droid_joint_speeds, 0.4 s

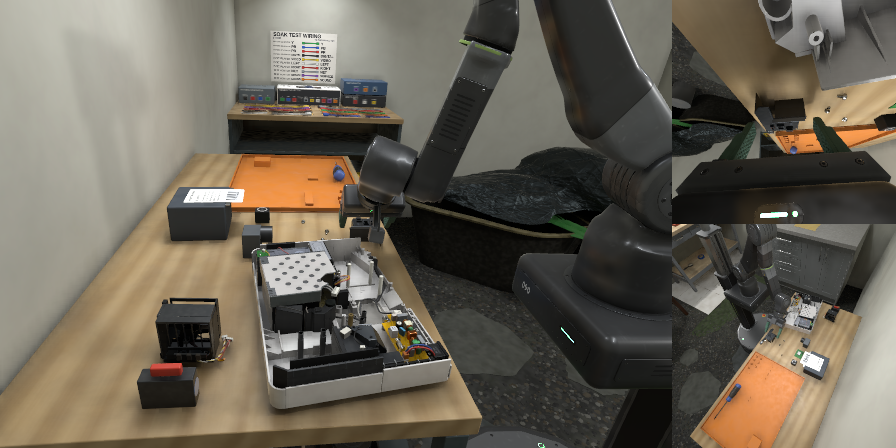R joints 12 47 117 -85 42 -24, 447 -237 43, 1 -68 -73, 100 2 -1, 82. Torso joints 490. Camera 566 523 379, -7 -91 -41, -100 6 5

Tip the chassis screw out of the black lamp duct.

[-0.02, 0.02, 0.01, 0.00, 0.01, 0.04, 0.25, 0.000]
